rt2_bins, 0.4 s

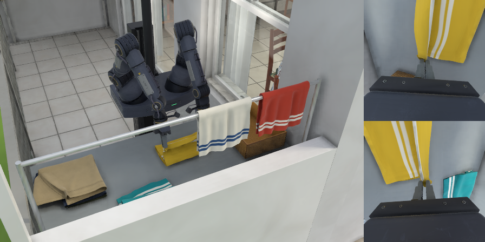R 478 -127 906, 29 -1 -96, 96 1 29, 8. L 471 113 908, 30 0 -96, -96 -1 -30, 3. Base. Camera 1813 -652 2143, -72 34 -60, 42 91 0

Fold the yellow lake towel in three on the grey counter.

0 101 129 116 128 115 128 242 100 129 117 129 113 128 251 128 128 128
